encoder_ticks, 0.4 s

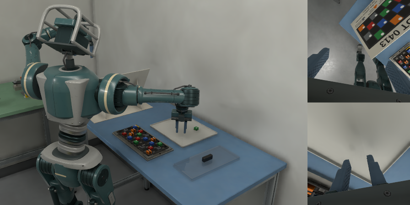R joints 88 70 -110 97 -93 69 12, 430 -399 56, -1 1 -100, 27 -96 -1, 32. L joints 121 42 -94 82 -69 110 -138, 479 250 408, 0 0 -100, 0 -100 0, 110. Torso joints 489. Base. Camera -1090 -883 910, 84 36 -40, 39 -92 0
3052,2841,798,3150,992,2832,2188,32,3427,2531,973,2976,1262,3294,477,110,489,0,0,2048

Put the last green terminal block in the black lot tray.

2999,2641,849,2751,1092,2844,2269,32,3427,2532,973,2977,1262,3294,477,110,489,0,0,2048
